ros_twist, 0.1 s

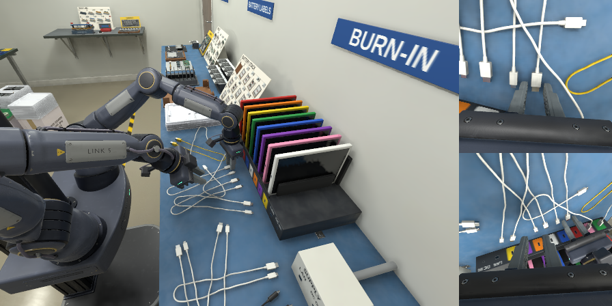R 464 -111 118, 58 21 -79, 0 97 26, 22. L 599 30 18, 0 0 -100, -22 97 0, 25. Base. Camera 432 -585 607, 20 74 -64, 97 -24 1

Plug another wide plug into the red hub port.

right_twist: {linear: {x: 0.000, y: 0.000, z: 0.000}, angular: {x: 0.00, y: 0.00, z: 0.00}}
right_gripper: {position: 0.022}
left_twist: {linear: {x: -0.002, y: 0.001, z: -0.015}, angular: {x: 0.00, y: 0.00, z: 0.00}}
left_gripper: {position: 0.025}
cmd_vel: {linear: {x: 0.000, y: 0.000}, angular: {z: 0.00}}
